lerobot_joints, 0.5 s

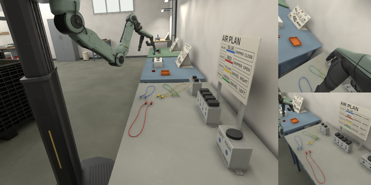R joints -41 46 101 -26 -115 23, 607 377 1159, 0 0 -100, 100 0 0, 83, tips 20 -13 147, 20 125 148, 8 53 90, -13 48 82. Torso joints 662. Base. Camera 200 -975 1343, 21 90 -38, 97 -25 -5
{"j1.pos": -41.4, "j2.pos": 46.4, "j3.pos": 100.5, "j4.pos": -26.1, "j5.pos": -115.0, "j6.pos": 23.5, "grip.pos": 72, "thumb_x.pos": 19.6, "thumb_y.pos": -13.0, "thumb_z.pos": 147.5, "index_x.pos": 19.9, "index_y.pos": 125.1, "index_z.pos": 148.1, "middle_x.pos": 8.1, "middle_y.pos": 52.6, "middle_z.pos": 90.5, "ring_x.pos": -13.5, "ring_y.pos": 48.4, "ring_z.pos": 82.1, "t1.pos": 661.9, "forward.pos": 0.0, "left.pos": 0.0, "turn_left.pos": 0.0}

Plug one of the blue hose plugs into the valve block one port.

{"j1.pos": -38.5, "j2.pos": 42.5, "j3.pos": 104.7, "j4.pos": -18.6, "j5.pos": -112.4, "j6.pos": 18.9, "grip.pos": 64, "thumb_x.pos": 19.5, "thumb_y.pos": -8.1, "thumb_z.pos": 148.5, "index_x.pos": 19.9, "index_y.pos": 113.1, "index_z.pos": 150.1, "middle_x.pos": 7.8, "middle_y.pos": 52.5, "middle_z.pos": 89.4, "ring_x.pos": -13.4, "ring_y.pos": 48.2, "ring_z.pos": 79.8, "t1.pos": 661.8, "forward.pos": 0.0, "left.pos": 0.0, "turn_left.pos": 0.0}
